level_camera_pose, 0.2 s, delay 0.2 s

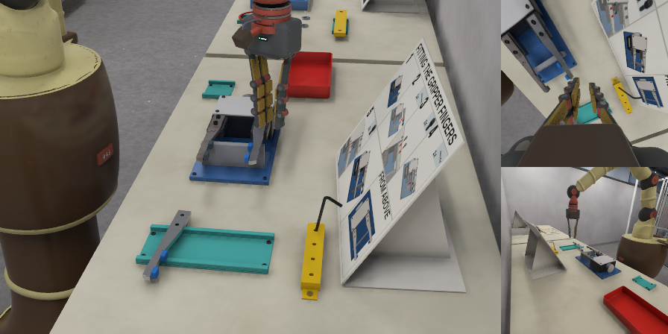R 32 521 1078, 0 100 -1, 82 -1 -57, 20. Base. Camera 691, -1 50 86, 100 1 0
R508630520500600499582499443020 B500500500

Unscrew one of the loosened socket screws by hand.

R504630529500600500561500421020
